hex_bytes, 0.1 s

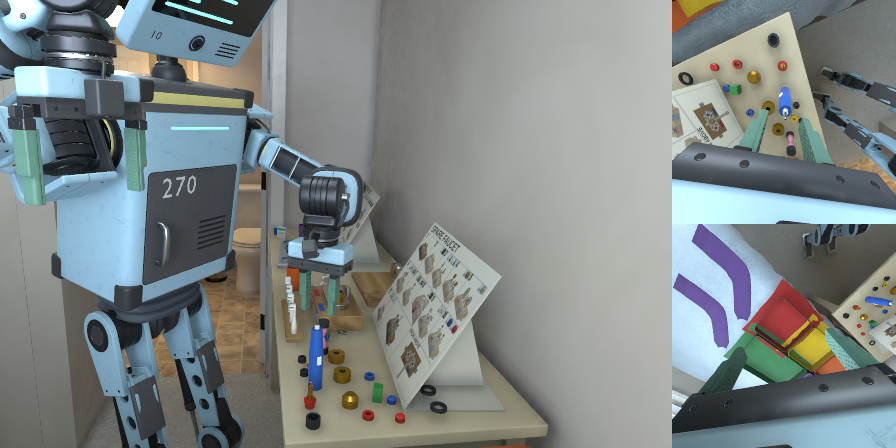R -269 85 511, 0 100 0, 46 0 89, 110. L -18 343 815, 0 100 0, -91 0 41, 44. Base. Camera 1317, 1 22 98, 100 -4 0

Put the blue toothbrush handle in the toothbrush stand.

8008008008008008000007F880B86780080080099A800800800
